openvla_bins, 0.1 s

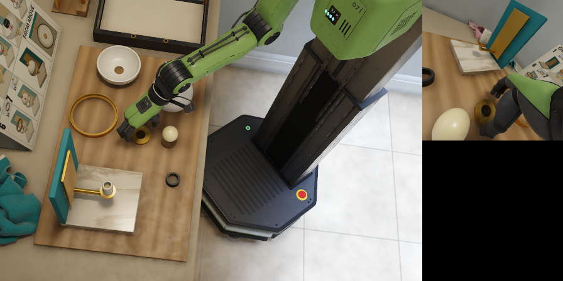R -199 -29 1426, -15 40 90, -84 42 -33, 71, tips 15 4 125, 23 90 125, 6 90 125, -10 40 66. Base. Camera 1357, 15 -40 -90

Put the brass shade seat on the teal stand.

128 128 128 128 128 128 189 128 128 128 128 128 128 128 128 128 128 128 128 128 128 128
